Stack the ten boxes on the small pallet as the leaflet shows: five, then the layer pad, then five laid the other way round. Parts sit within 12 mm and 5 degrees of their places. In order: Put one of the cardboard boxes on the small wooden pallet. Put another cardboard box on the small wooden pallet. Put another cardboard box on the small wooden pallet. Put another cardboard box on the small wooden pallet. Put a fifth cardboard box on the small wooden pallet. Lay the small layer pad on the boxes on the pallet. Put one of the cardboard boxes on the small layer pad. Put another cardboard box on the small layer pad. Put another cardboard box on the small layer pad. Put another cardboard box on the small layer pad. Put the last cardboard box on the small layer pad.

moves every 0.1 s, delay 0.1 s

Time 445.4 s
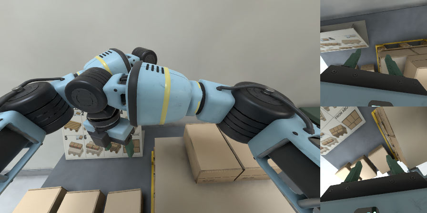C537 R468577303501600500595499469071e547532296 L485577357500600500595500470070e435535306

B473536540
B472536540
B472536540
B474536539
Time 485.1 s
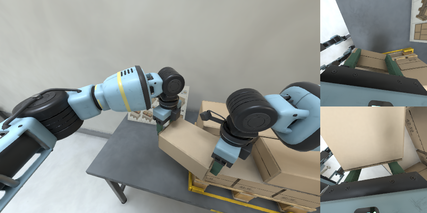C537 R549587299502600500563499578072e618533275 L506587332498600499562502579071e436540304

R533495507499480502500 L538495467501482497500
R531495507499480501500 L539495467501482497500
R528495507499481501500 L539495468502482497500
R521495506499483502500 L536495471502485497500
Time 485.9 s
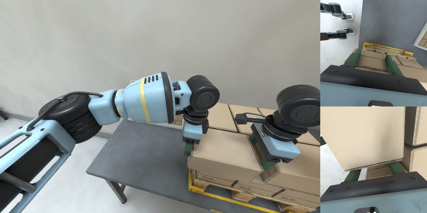C537 R575586302501600501525499597072e635537254 L523586314499600499524502597071e449541303

hold
R489497500
R490497501 L514496495
R495499504 L520498498e516494497
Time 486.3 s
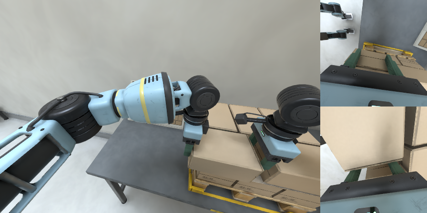C537 R575586302502600501525499597072e635537254 L523586314499600499524501597071e449541303

R501502508 L526500502
R504504509e499499502 L528503503
R503506509e499498502 L527505502
R499506507 L523506500
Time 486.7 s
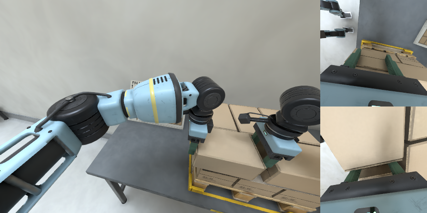C537 R581589305501600501525499597072e636538252 L529589318499600499524502597071e455541302

R495506505 L519505498
R492505503 L516504497
R490502502 L514501495
L513499495
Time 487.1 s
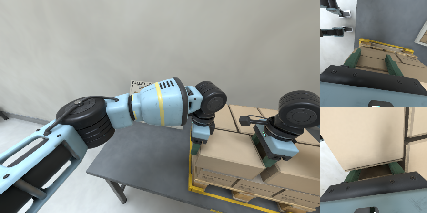C537 R583592306502600501525498597072e637539251 L532592319499600499524501597071e458543301

R489499501
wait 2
R492499500 L509499496
R496497499 L505499496
R500489498 L501499497
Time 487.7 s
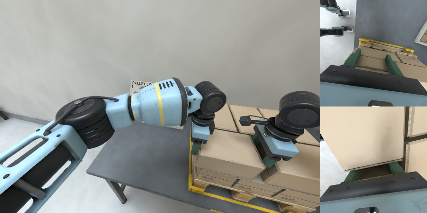C537 R584592306501600502525498597072e637539251 L532592319500600499524501597071e457543301

R503479498 L499499498
R503468498 L500499499
R504465498 L503500499
R506474499 L508500498
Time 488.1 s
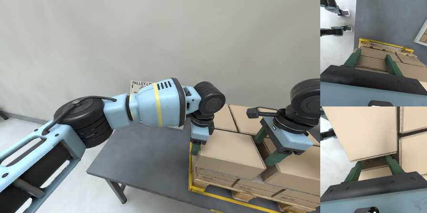C537 R585580305500600501524499597071e637536250 L531592319500600500524500597070e457543302

R508485498 L513500497500500500500
R511493497 L515500496
R512496497 L513500496
R512498498 L510500497
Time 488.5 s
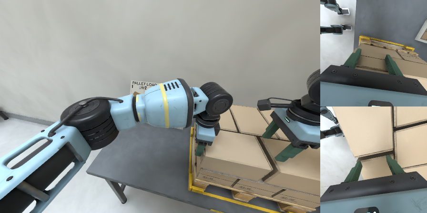C537 R589576304500600500524500597071e638535247 L536592317500600500523500597070e461543300

R510500498 L506499498
R506501498 L501494499
R503500499 L496485500500500500503
R501498499 L495470500
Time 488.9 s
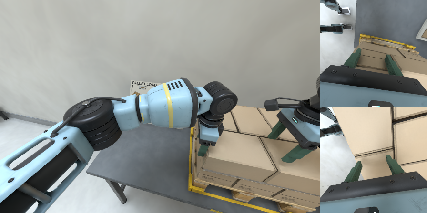C537 R592576304500600500524500597071e639535245 L537590317500600500524500597070e462543300

R499494497500500500523 L496457498500500500520e498474500
R499482491e501493496 L498451492e500470498
R499470485500500500535 L499452486500500500523e500464496
R499467484e501495496 L500459484e498463494
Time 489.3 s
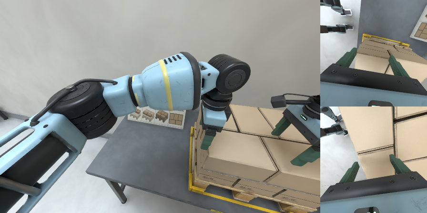C537 R592569301500600501524499597097e639534244 L536571314500600500524500597100e461532299

R500474486499500500500e500492496 L499471486e498471494
R500485493 L500484492e499483496
R500495498 Le498493498
hold
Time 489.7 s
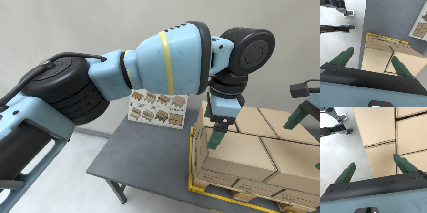C537 R592561296500600500524500597110e640531242 L535561310500600500524500597110e461520298

hold
hold
hold
hold
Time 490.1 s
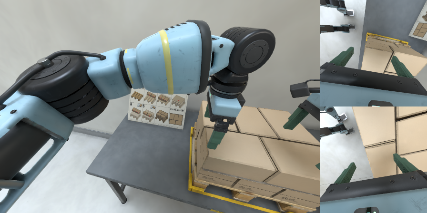C537 R592560296500600500524500597110e640531242 L535561310500600500524500597110e461519297

hold
hold
hold
hold
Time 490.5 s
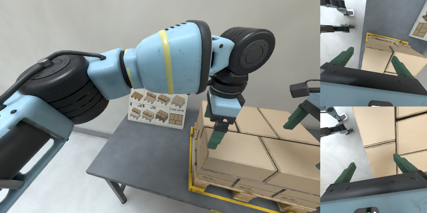C537 R592560296500600500524500597110e640531242 L535561310500600500524500597110e461519297

done
